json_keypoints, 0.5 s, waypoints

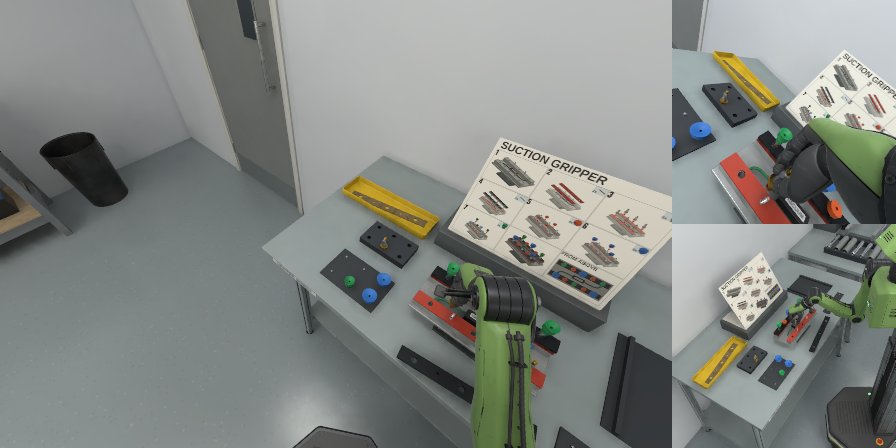R 463 -210 1021, 0 0 -100, 97 -22 0, 6, tips 15 36 124, 23 55 126, 6 58 126, -10 43 58. Base. Camera 128 13 1598, 66 11 -74, 17 -99 0
{"arm": {"points": [463.1, -210.2, 1140.6, 450.5, -207.6, 1020.6, 475.4, -213.4, 1020.6], "thumb": [15.0, 36.0, 124.4], "index": [23.4, 55.0, 125.5], "middle": [6.0, 58.1, 125.8], "ring": [-9.8, 42.8, 57.7]}, "base": [0.0, 0.0, 0.000]}

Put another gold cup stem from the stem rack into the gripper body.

{"arm": {"points": [426.3, -269.3, 1123.0, 417.1, -264.7, 1003.1, 434.9, -273.9, 1003.0], "thumb": [15.2, 43.4, 122.2], "index": [23.2, 52.9, 124.6], "middle": [6.1, 54.2, 124.0], "ring": [-9.8, 42.8, 57.6]}}
